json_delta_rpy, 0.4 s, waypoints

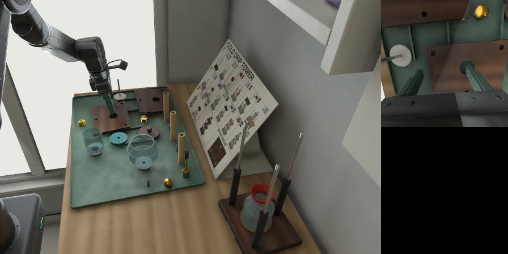R 367 529 45, 16 0 -99, 4 -100 0, 85. Base. Camera 416 -498 734, 19 76 -62, 97 -22 3

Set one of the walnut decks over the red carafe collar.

{"arm": {"position": {"x": 2.3, "y": -0.1, "z": -19.5}}, "base": {"forward": -0.1, "left": 0.0, "turn_left": 0.0}}
